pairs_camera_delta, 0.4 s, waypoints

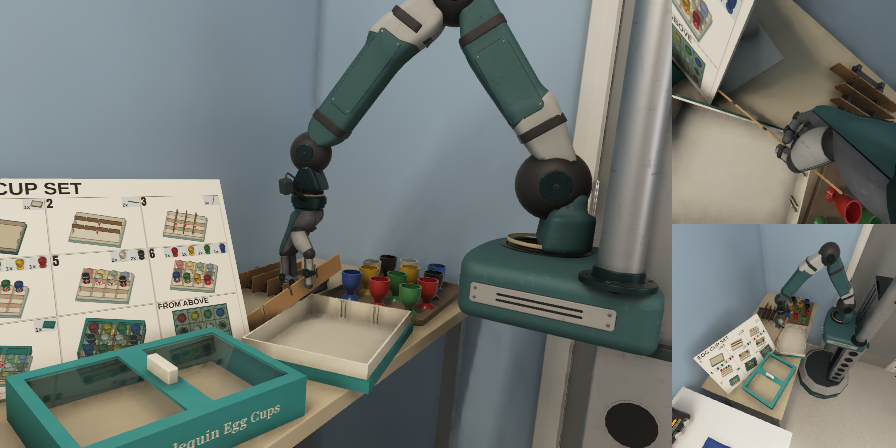R -44 107 963, 39 88 -28, -60 47 64, 0, tips 18 55 118, 23 63 101, 4 67 105. Base. Camera 354, 6 -98 -16

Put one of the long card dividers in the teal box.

position x=+26 y=-12 z=+23 rotation rx=+0.0 ry=-0.2 rz=+0.0 thumb thumb_x=+0 thumb_y=+7 thumb_z=-4 index index_x=-1 index_y=-3 index_z=+0 middle middle_x=+0 middle_y=+0 middle_z=+0 | base forward=+0 left=+0 turn_left=-0.1
